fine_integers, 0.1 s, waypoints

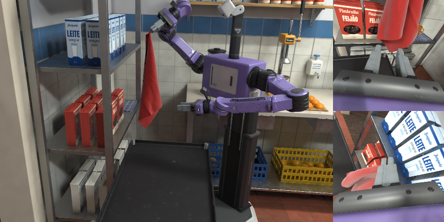R 544 -135 1497, 87 -9 -49, 32 -66 68, 2. L 497 45 1131, 43 -89 -18, -90 -43 0, 33. Camera 1513 1101 1651, -61 -71 -35, -76 65 3
54428,-13525,149709,21764,9167,12051,188,49692,4488,113114,16867,-10611,14124,3333

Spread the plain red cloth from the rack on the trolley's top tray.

54433,-13503,149509,20656,12410,11551,429,49619,4498,113118,16801,-10673,14151,3333
